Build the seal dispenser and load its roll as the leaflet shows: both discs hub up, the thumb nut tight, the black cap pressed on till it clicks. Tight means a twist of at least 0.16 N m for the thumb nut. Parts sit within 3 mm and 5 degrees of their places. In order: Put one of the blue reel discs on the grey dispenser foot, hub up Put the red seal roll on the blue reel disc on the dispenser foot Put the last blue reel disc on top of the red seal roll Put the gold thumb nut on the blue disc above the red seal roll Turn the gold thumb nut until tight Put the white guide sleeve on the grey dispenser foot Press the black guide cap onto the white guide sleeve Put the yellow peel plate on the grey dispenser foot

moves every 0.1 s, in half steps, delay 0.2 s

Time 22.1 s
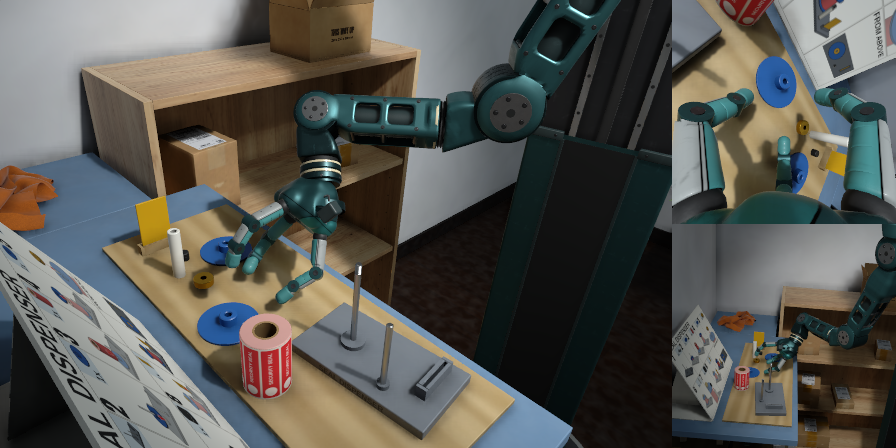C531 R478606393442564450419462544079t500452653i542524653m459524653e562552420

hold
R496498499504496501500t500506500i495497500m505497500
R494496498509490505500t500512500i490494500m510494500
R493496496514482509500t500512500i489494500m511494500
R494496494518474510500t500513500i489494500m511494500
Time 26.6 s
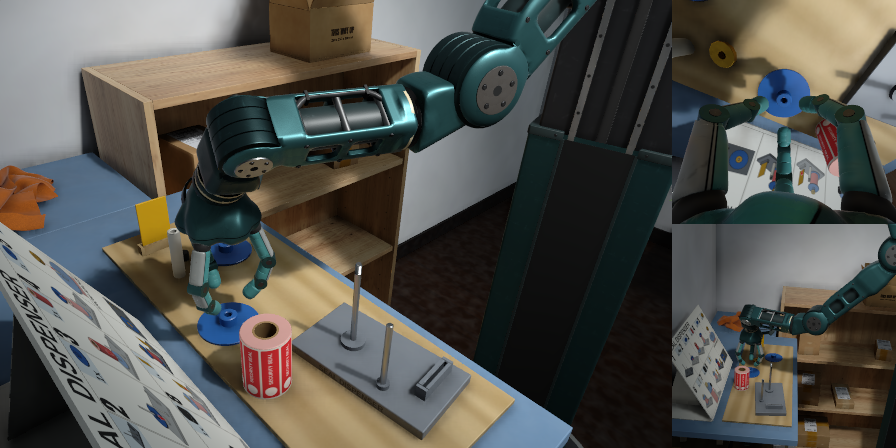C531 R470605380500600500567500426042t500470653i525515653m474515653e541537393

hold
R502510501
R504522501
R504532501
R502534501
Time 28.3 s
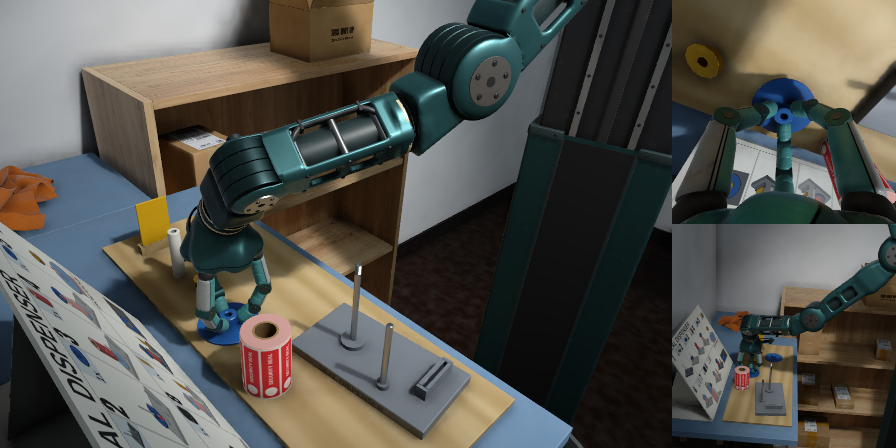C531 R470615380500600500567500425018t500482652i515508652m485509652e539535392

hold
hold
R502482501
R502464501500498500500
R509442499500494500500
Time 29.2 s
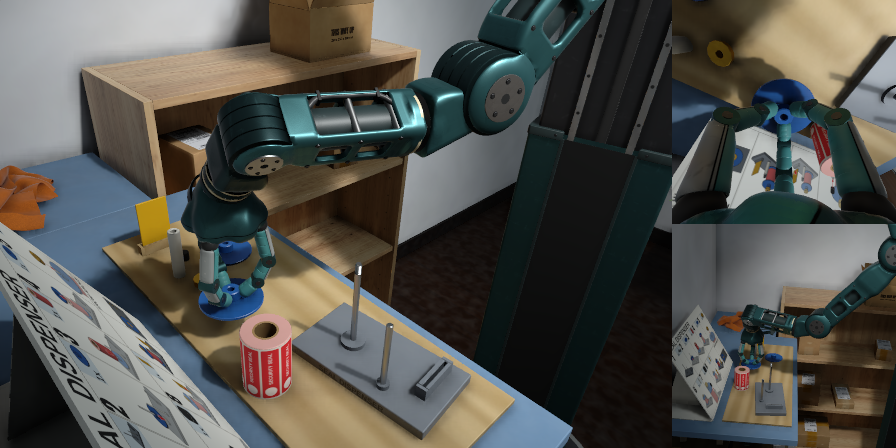C531 R474599379499600500570500428017t500483652i514508652m485509652e546541395

R571424482501490498500
R579434481501490498500
R584444480501490498500
R590454480501490498500
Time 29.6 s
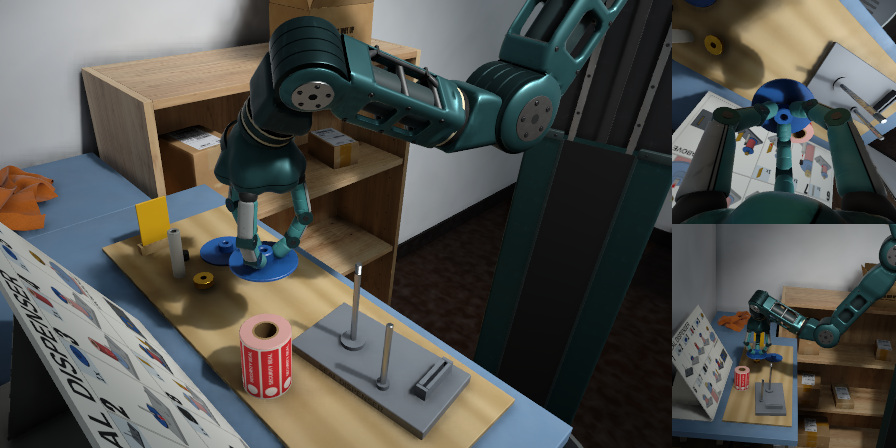C531 R487583376499600500575501433017t500483652i514508652m485509652e556547395

R590462480501490498500
R584478480501492498500
R570496484501494498500
R547514490501494498500
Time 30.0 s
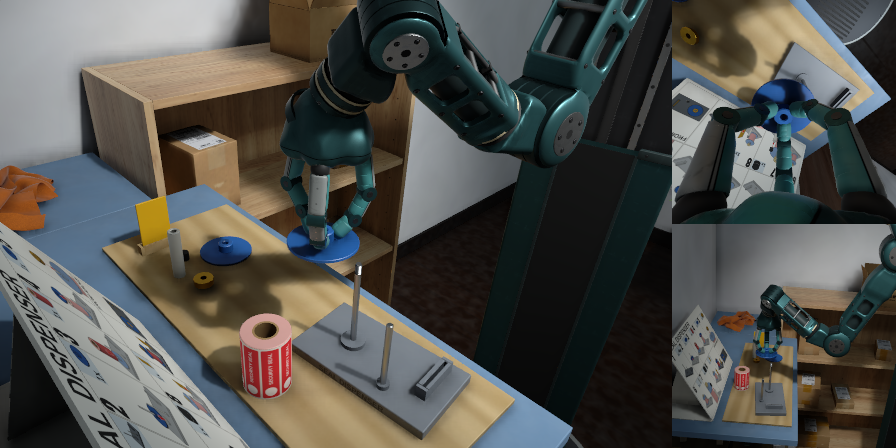C531 R505575372499600500579501439017t500483652i514508652m485509652e565551396

R523522495
R507518498
R501508498
hold
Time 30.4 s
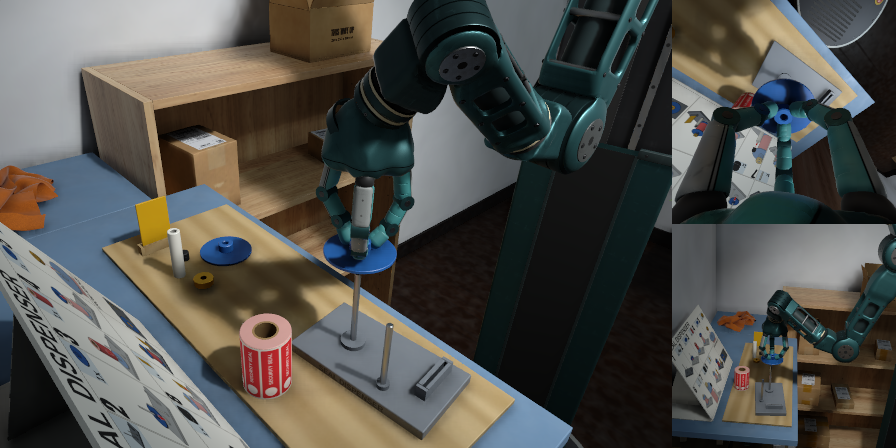C531 R512578371499600500580501441017t500483652i514508652m485509652e570553398

hold
hold
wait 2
R498504499
R499508497
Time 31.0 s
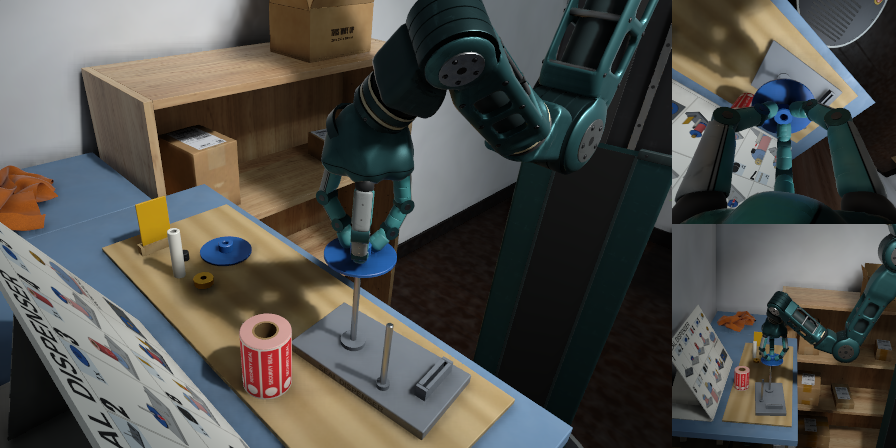C531 R512578370500600500581500441017t500483652i514508652m485509652e570552398

R499512497
R500512500
R500512500
R500512500
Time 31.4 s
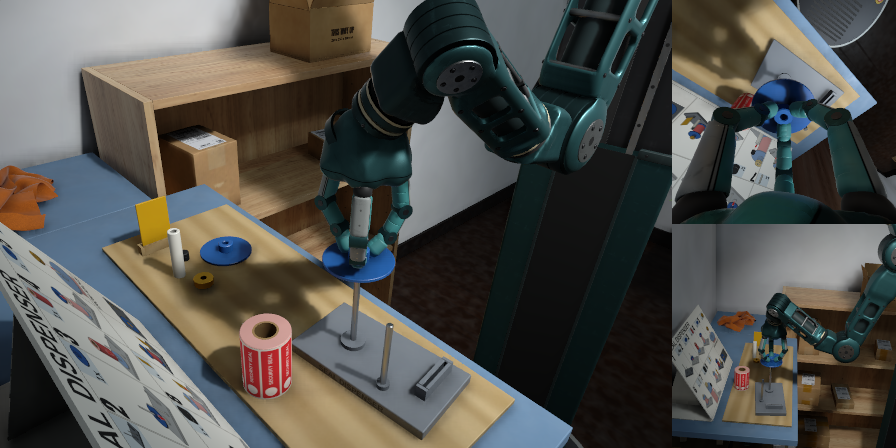C531 R512580370500600500580500441017t500483652i514508652m485509652e571553398

R501512498
R501510498
hold
R500502500
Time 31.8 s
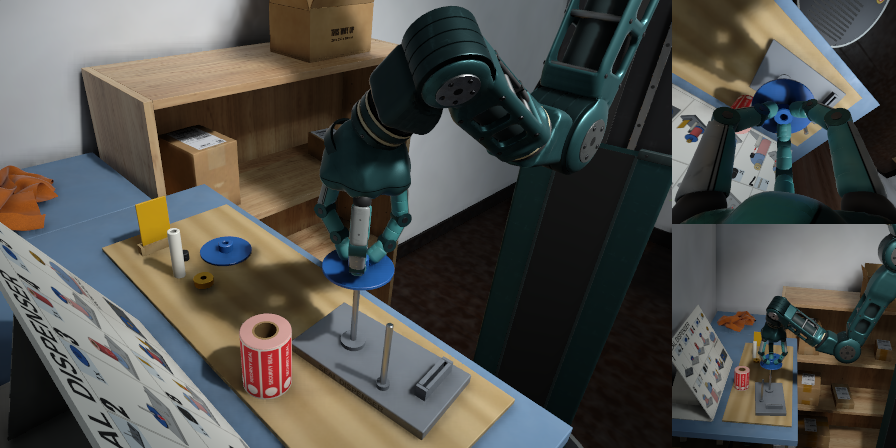C531 R512583370500600500580500441017t500483652i514508652m485509652e571553399

hold
Ri482491490m518491490
hold
Ri482491490m518491490
R500502500i482491490m518491490
R502512501i482491490m518491490
R501528503i482491490m518491490
R501546503i482491490m518491490
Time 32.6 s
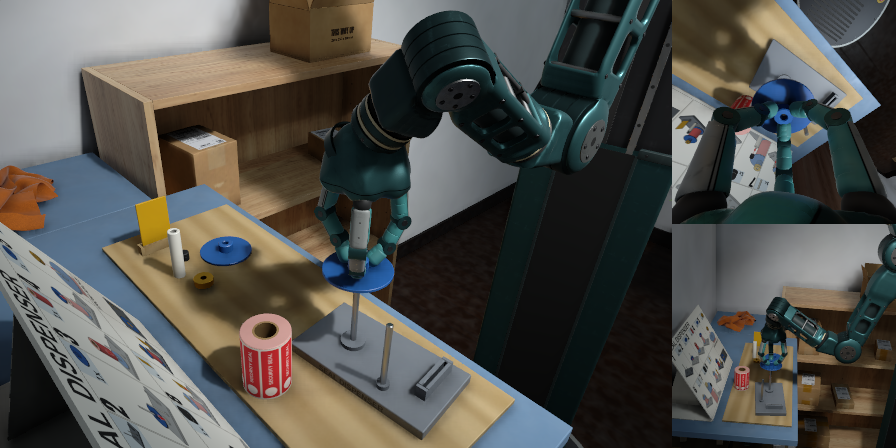C531 R512583370500600500580500441017t500483652i514508652m485509652e572553399

R501560503i482491490m518491490
R502568501i482491490m518491490
R502568501i482491490m518491490
R503562499i482491490m518491490
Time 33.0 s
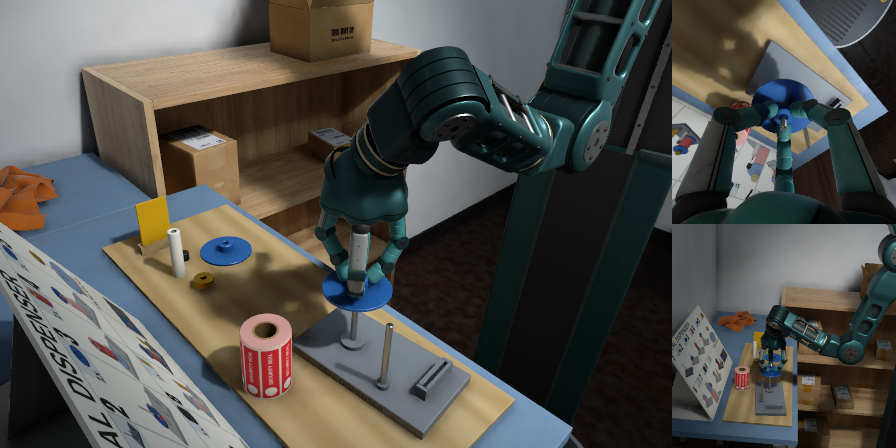C531 R512594370500600500581500441017t500483652i514508652m485509652e575554401

R503552499i482491490m518491490
R502540501i482491490m518491490
R502526501t500510495i486493493m514493493
R500514500500498500500t500503499i495498498m505498498
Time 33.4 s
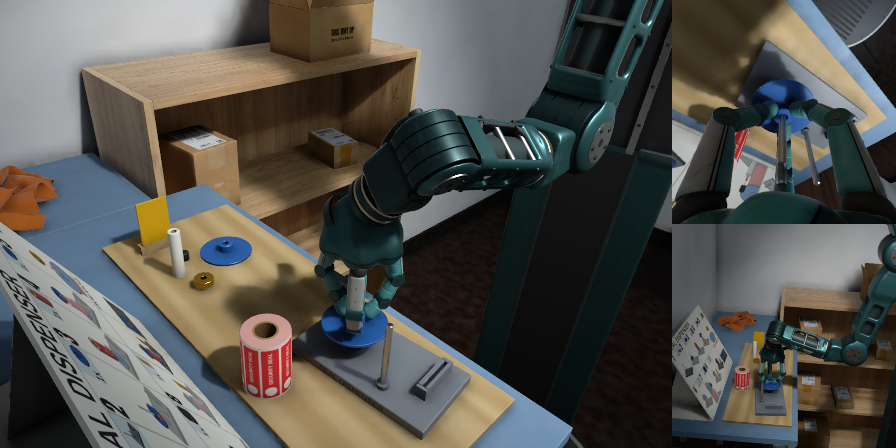C531 R512606370500600500580500441017t500483652i514508652m485509652e576555403

R500504500t500499500i501500500m499500500
Rt500499500i501501500
Rt500499500i501501500m499501500
Rt500498500i502501500m498501500
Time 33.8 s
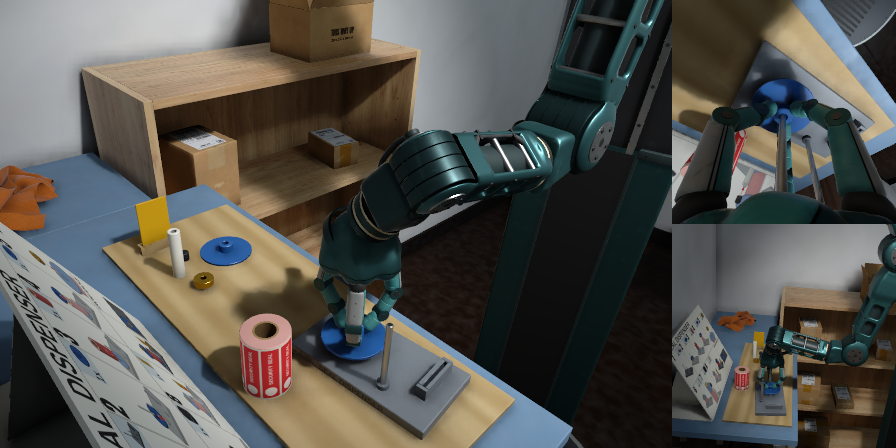C531 R512608370500600500581500441021t500480652i516509652m483510652e576555403

Rt500494500i506503500m495503500
Rt500494500m495503500
R500498500i505503500
R500484500
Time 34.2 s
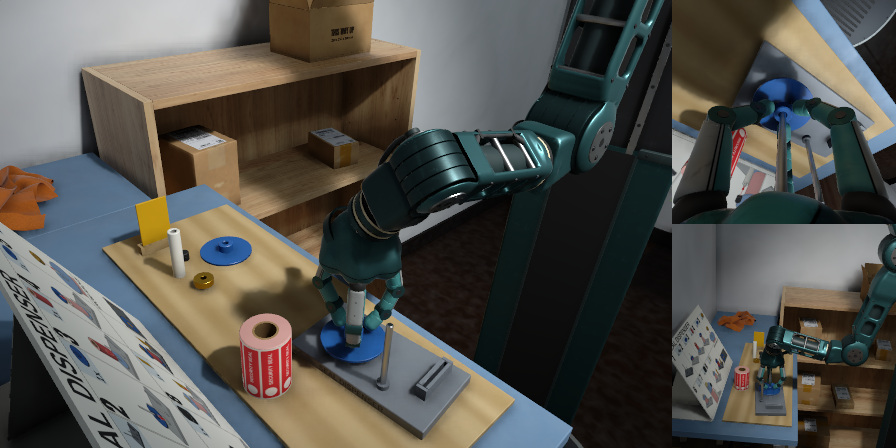C531 R512608370500600500581500441031t500475652i520512652m480512652e576555403

R502466501m499501500
R502440501
R502418501
R501406498
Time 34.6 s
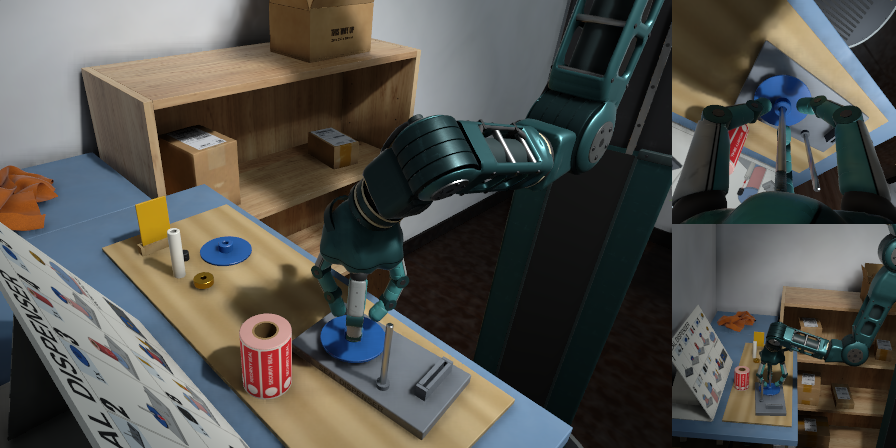C531 R512602370500600500581500441036t500474652i523513652m477513652e576555403

R499406497
R493410496
R487416494501498498500t500498500i502501500m498501500
R469444486t500492500i507504500m493504500
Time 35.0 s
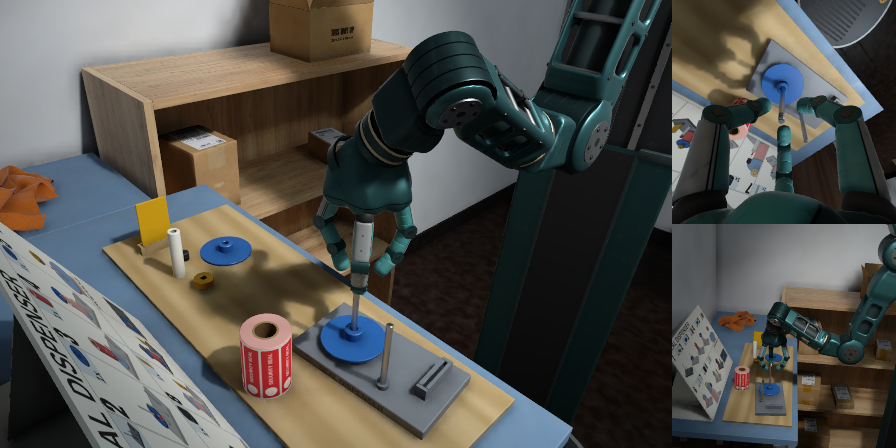C531 R512582370499600500581501441036t500474652i523513652m477513652e572553399

R448476473501496498500t500487500i511506500m489506500
R428512463t500484500i514508500m486508500
R418536455500496500500t500486500i513508500m487508500
R418554455499494502500
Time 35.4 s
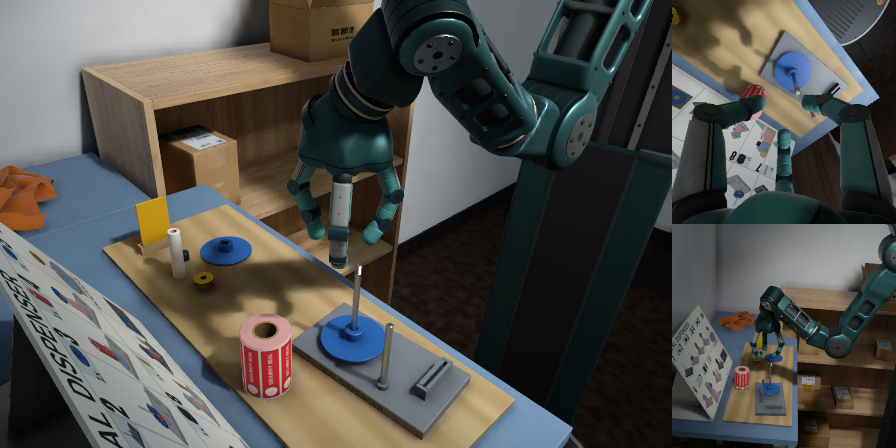C531 R502576365501600500582500443060t500461652i533519652m467519652e562548392

R427558460499494502500
R448554473
R470546482497498501500
R488530492
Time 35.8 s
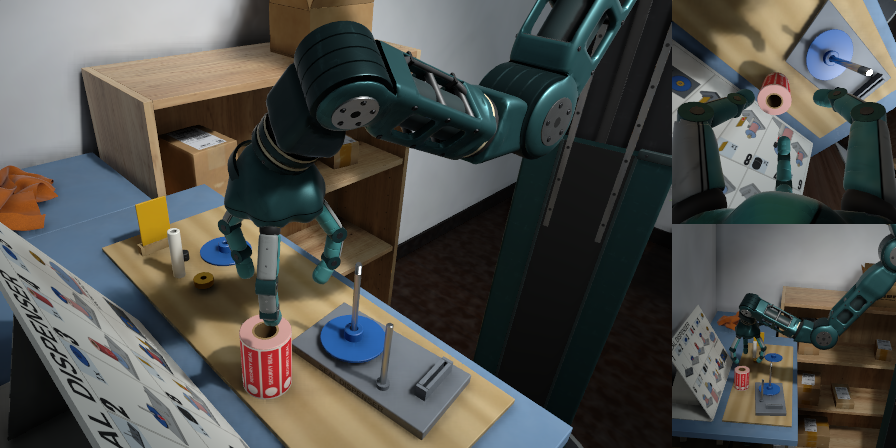C531 R488587357501600501584500446078t500453652i541524652m459524652e553542387

hold
R500504500
hold
hold
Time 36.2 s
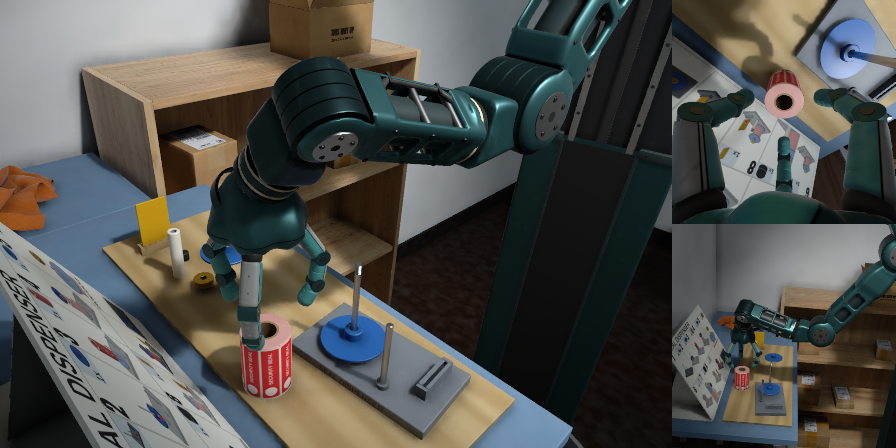C531 R486591356501600500585499447079t500452652i541524652m459524652e553542386

hold
R502512501
R502526501
R504538501
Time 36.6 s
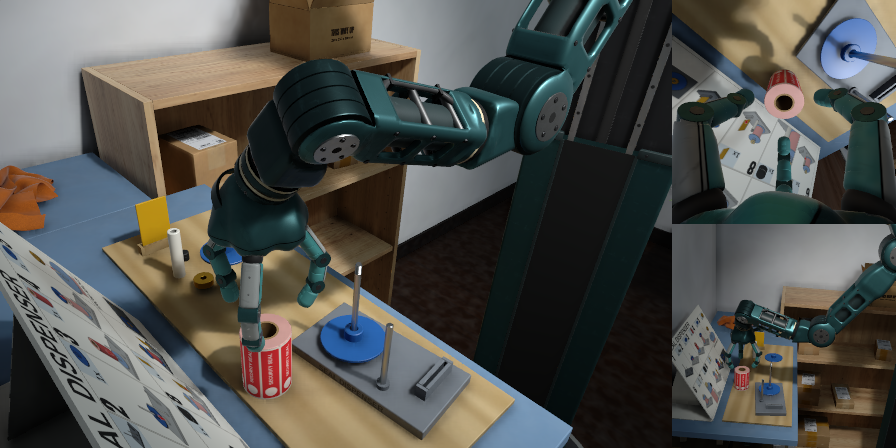C531 R486592356500600500585500447079t500452652i541524652m459524652e553542386

R503542499
R500540500
R500534500t500503500i498499500m502499500
R499522502t500508500i493496500m507496500
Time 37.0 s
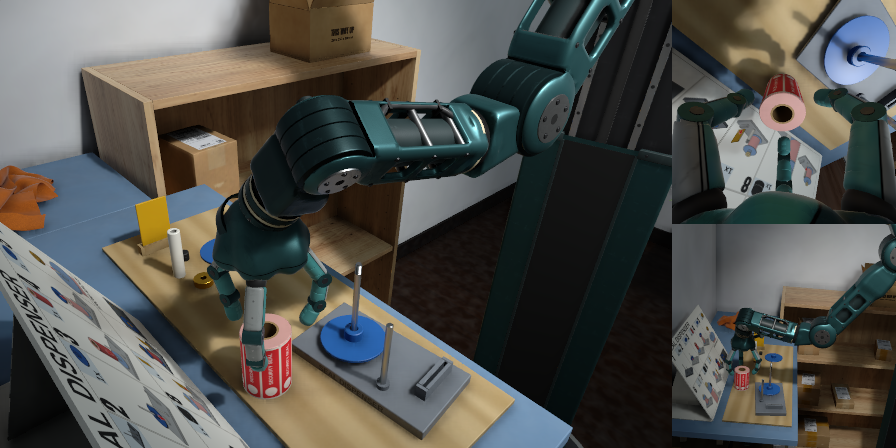C531 R487600356501600500585499447079t500452652i541524652m459524652e554543387

R500512500t500512500i490494500m510494500
Rt500512500i490494500m510494500
Rt500501500i499499500m501499500
Rt500505498i493496498m507496498
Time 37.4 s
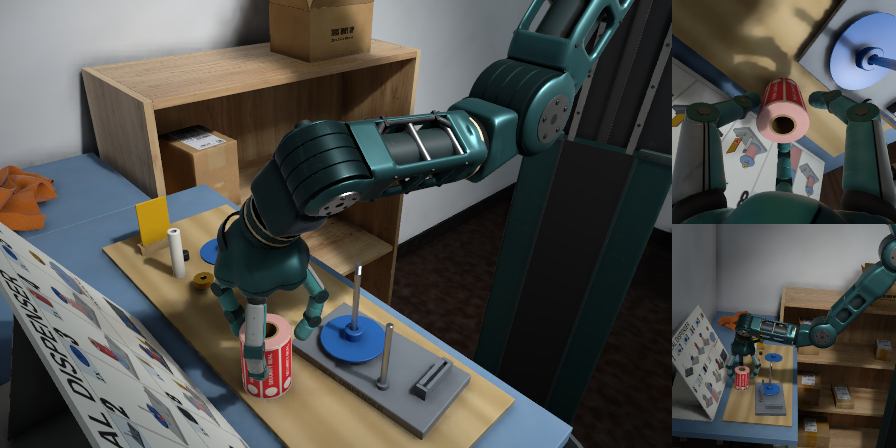C531 R486603356500600500585500447058t500463653i533519652m467519652e553543387

Rt500513496i484491494m517490494
Rt500523492i473484488m527484488
Rt500522492m526485488
hold
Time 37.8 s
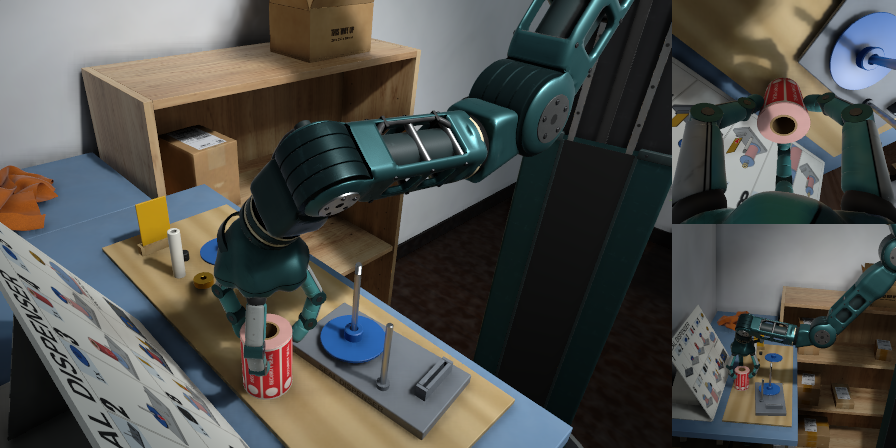C531 R486603356500600500585500447051t500466652i529517651m470517652e554543387

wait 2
R500496500
R502482501500498500500
R502464501
R504438501500496500500
R507418504500494500500
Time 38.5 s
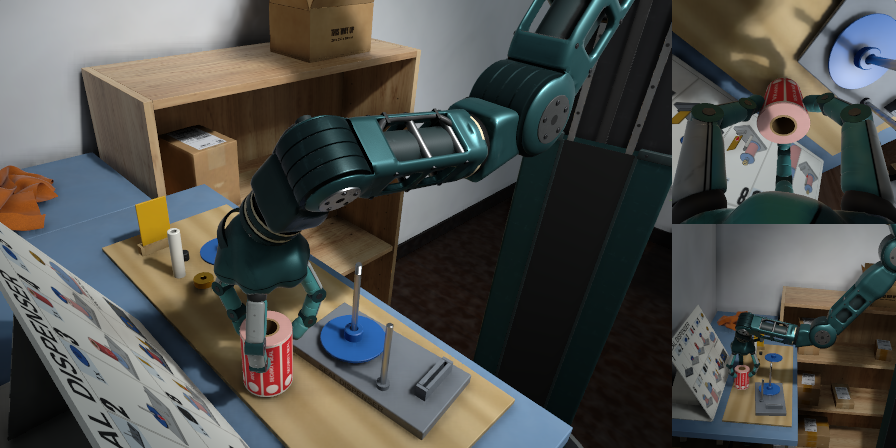C531 R487601356500600500585500447051t500466652i529517651m470517652e554543387

R516404509500492500500
R523402514500490500500
R536404520500488500500
R549410526501486498500
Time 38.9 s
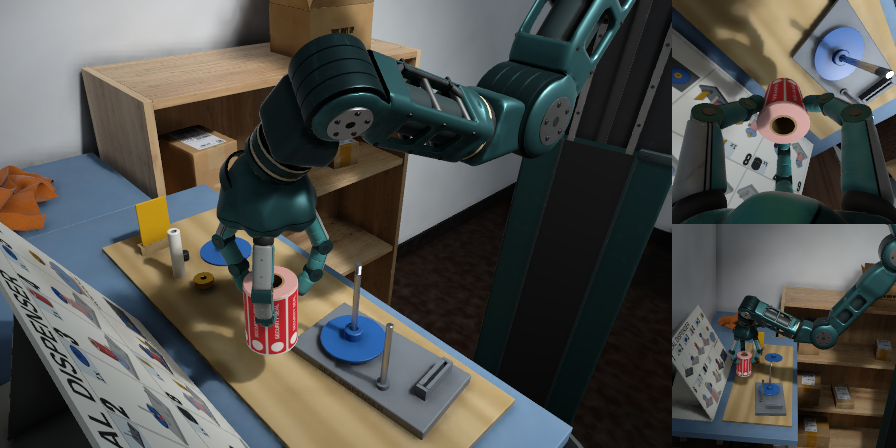C531 R489582358500600500588500452051t500466652i529517651m470517652e555544388

R563422534503484499500
R572438539503480499500
R573460540501476498500
R568478536501478498500
